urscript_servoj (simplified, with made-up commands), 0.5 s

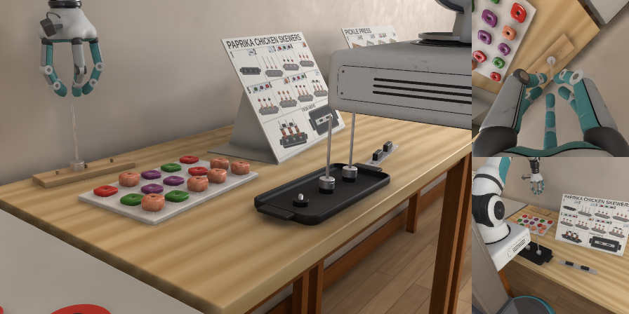R joints -21 53 63 0 65 36, 704 250 181, 0 0 -100, 97 -26 0, 29, tips 0 -23 147, 22 -7 147, 13 19 147, -13 18 147, -22 -7 147. Torso joints 780. Base. Camera -162 807 334, 61 -74 -29, -77 -63 0
servoj([-0.3684, 0.9164, 1.0919, -0.0004, 1.1290, 0.6309])
rq_move(207)
set_thumb([0.000, -0.023, 0.147])
set_index([0.022, -0.007, 0.147])
set_middle([0.013, 0.019, 0.147])
set_ring([-0.013, 0.018, 0.147])
set_little([-0.022, -0.007, 0.147])
set_torso([0.780])
set_base([0.000, 0.000, 0.0000])

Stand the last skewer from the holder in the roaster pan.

servoj([-0.3711, 0.9410, 1.0822, 0.0008, 1.1110, 0.6326])
rq_move(211)
set_thumb([0.000, -0.020, 0.147])
set_index([0.020, -0.006, 0.147])
set_middle([0.012, 0.017, 0.147])
set_little([-0.020, -0.006, 0.147])
